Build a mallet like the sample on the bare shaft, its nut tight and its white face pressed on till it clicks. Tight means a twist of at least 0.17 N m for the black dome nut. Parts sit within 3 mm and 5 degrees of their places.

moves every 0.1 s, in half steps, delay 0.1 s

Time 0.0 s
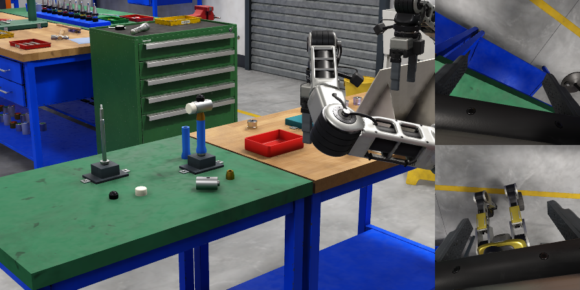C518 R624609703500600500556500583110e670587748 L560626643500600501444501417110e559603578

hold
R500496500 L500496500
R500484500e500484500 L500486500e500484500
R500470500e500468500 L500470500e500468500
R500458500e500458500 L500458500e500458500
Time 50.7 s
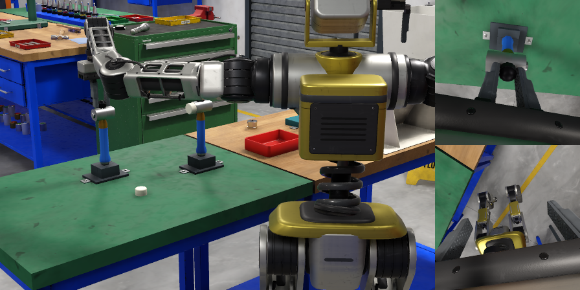C518 R605578695500600500600500492110e666557678 L418626724500600500416500445023e441593659

L500504500499500499511
hold
hold
L500500500500492500500
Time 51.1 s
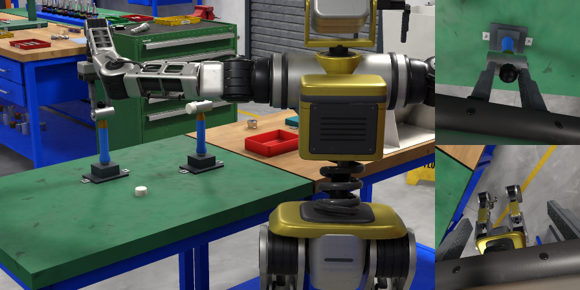C518 R605578695500600500600500492110e666557678 L418627724500600500416500445034e442593660

L500500500500456500500
L500498500500416500500
L500498500500396500500
L500500500500392500500
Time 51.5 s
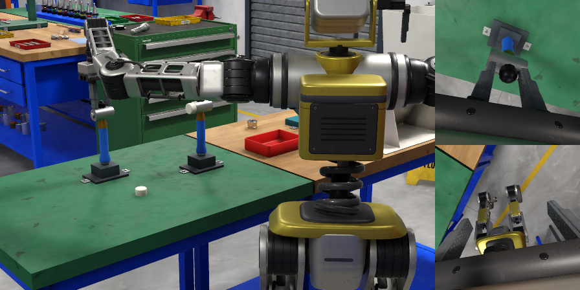C518 R605578695500600500600500492110e666557678 L418627724500600500438500421034e442593660

L500500500499392501500
L500500500499394501500
L500500500501394501500
L500500500501392501500
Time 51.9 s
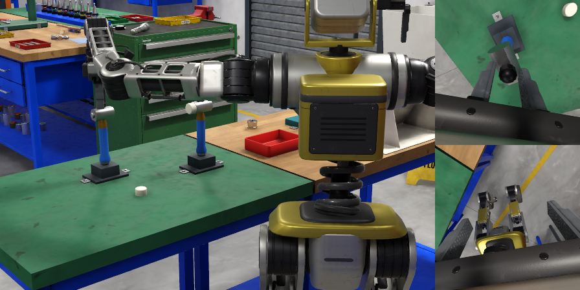C518 R605578695500600500600500492110e666557678 L418627724500600499514499401034e442593660

L500498500500392500500
L500500500500392500500
L500500500500392500500
L500500500500394500500
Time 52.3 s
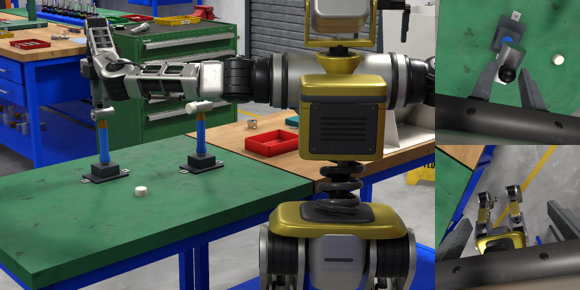C518 R605578695500600500600500492110e666557678 L418627724500600500581500442034e442594660

L500500500500394500500
L500500500500392500500
L500500500500392500500
L500500500499394501500
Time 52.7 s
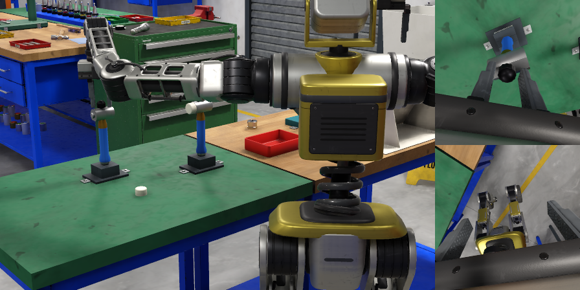C518 R605578695500600500600500492110e666557678 L418626724500600500598500518034e442594660

L500500500499394501500e499494499
L500500500500392500500
L500498500501392501500
L500500500500392500500
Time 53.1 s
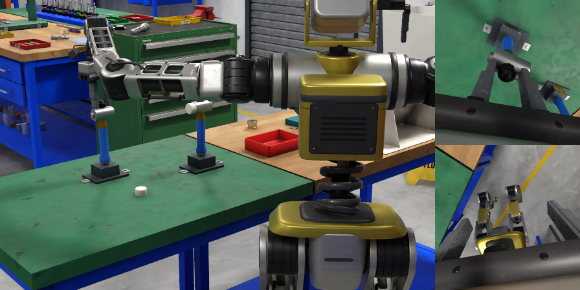C518 R605578695500600500600500492110e666557678 L418626724500600500555500583034e442594660

L500500500500392500500
L500500500500394500500
L500500500500394500500
L500500500500392500500
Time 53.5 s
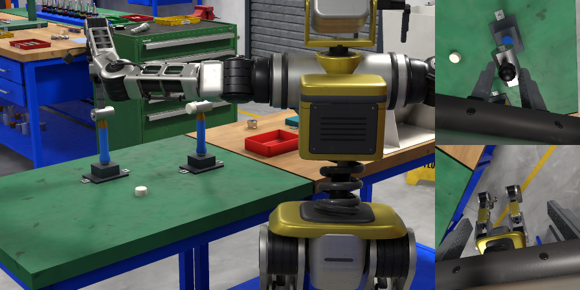C518 R605578695500600500600500492110e666557678 L418626724500600500488500599034e442594660

L500500500500392500500
L500500500500400500466
L500500500500438500500
L500498500500478500500
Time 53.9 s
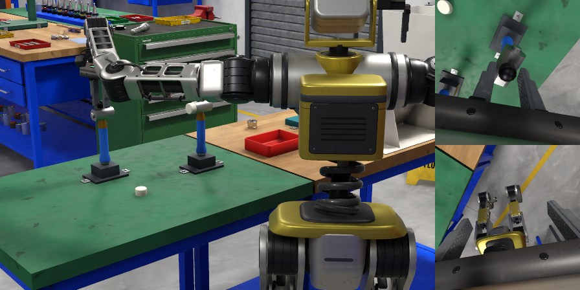C518 R605578695500600500600500492110e666557678 L418626724500600500420500560032e442595660

hold
L500498500500508500500
L500500500500546500500
L500500500500584500500
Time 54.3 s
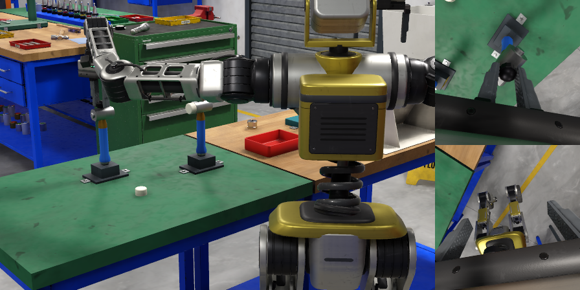C518 R605578695500600500600500492110e666557678 L418626724500600500412500547023e442595660

L500500500500602500500
L500500500500608500500
L500500500500608500500
L500500500500608500500
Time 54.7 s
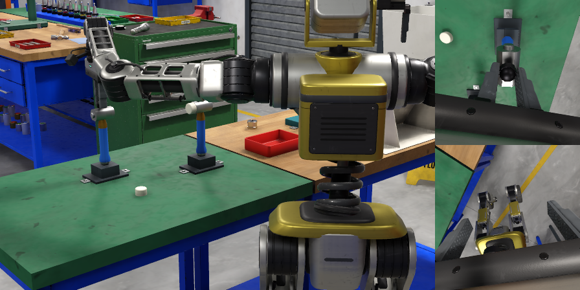C518 R605578695500600500600500492110e666557678 L418626724500600500463500593023e442594660

L500500500500608500500
L500500500500606500500
L500500500500606500500
L500500500500608500500
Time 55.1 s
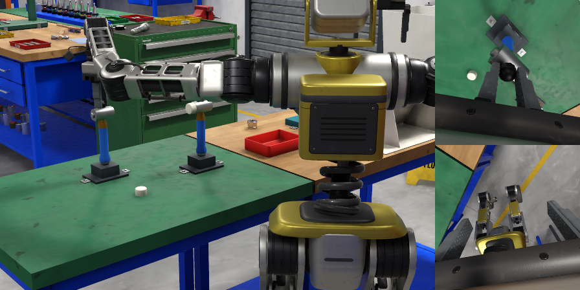C518 R605578695500600500600500492110e666557678 L418626724500600500532500595023e442594660

L500500500500608500500
L500500500500608500500
L499500501500608500500
L499498501500608500500
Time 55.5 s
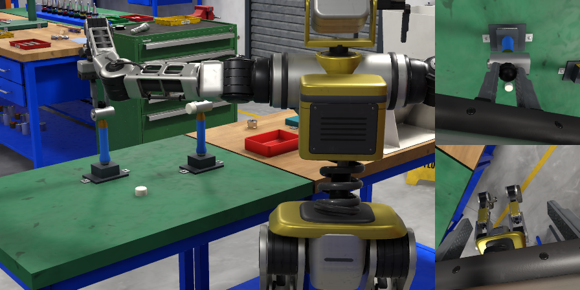C518 R605578695500600500600500492110e666557678 L418626724500600500590500543023e442594660

L500500500500606500500
L500500500500606500500
L500500500501608499500
L500500500501608499500
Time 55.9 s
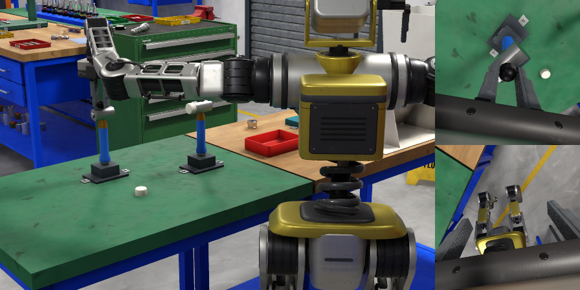C518 R605578695500600500600500492110e666557678 L418626724500600500589500455023e442593660

L500500500500608500500
L501498501500608500500
L500498500499608499500
L500500500499606499500
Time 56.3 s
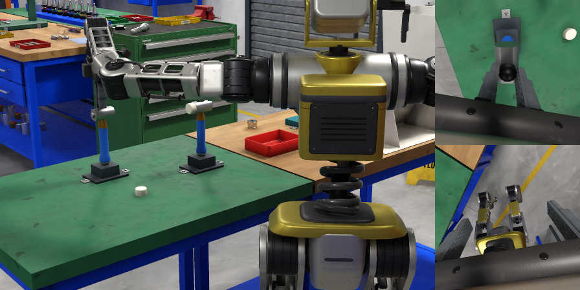C518 R605578695500600500600500492110e666557678 L418626724500600500539500408023e442593660

L500500500500606500500
L500500500500608500500
L500500500499608499500
L500498500499600499500
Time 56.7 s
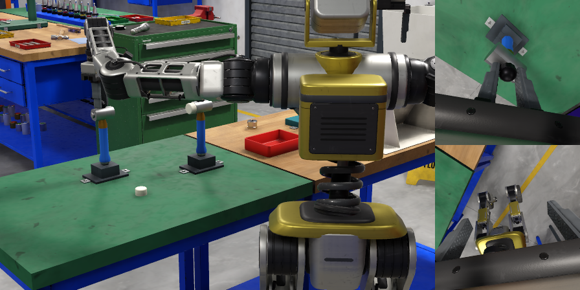C518 R605578695500600500600500492110e666557678 L418627724500600500451500413023e442593660

L501498499500562500500
L501498499500522500500
hold
hold
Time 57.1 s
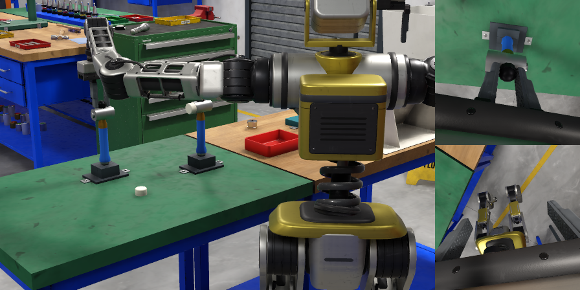C518 R605578695500600500600500492110e666557678 L418627724500600500417500445023e442593659

hold
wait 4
L501496499500500500514
L501496499500500500510
hold
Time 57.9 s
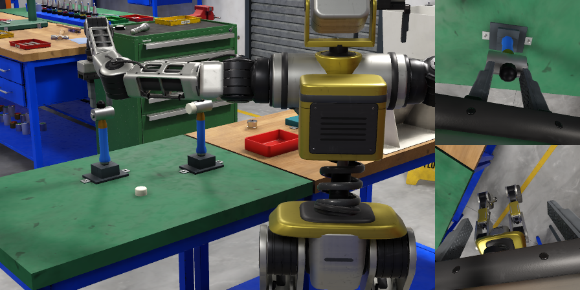C518 R605578695500600500600500492110e666557678 L418626724500600500417500445037e442593659

hold
L500502500500476500500
L500502500500434500500
L500500500500404500500
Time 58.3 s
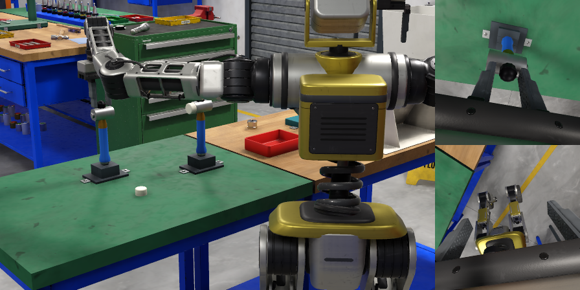C518 R605578695500600500600500492110e666557678 L418626724500600500425500434033e442593659

L500500500500394500500
L500500500500392500500
L500500500500392500500
L500500500500394500500
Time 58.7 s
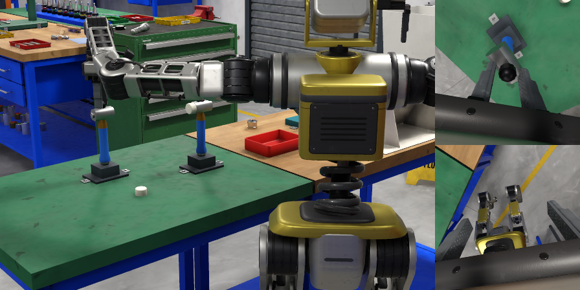C518 R605578695500600500600500492110e666557678 L418626724500600500494500400033e442593660

L500500500500394500500
L500500500500392500500
L500500500500392500500
L500500500500394500500
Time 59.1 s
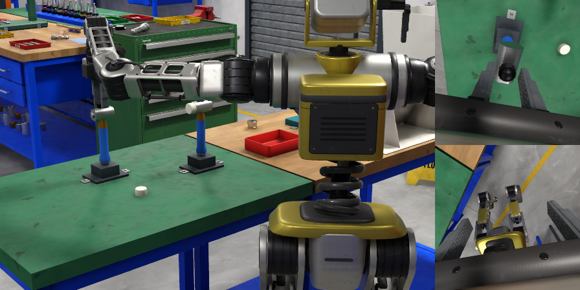C518 R605578695500600500600500492110e666557678 L418626724500600500568500427033e442593660

L500500500500394500500
L500500500499392501500
L500500500499392501500
L500500500501392501500
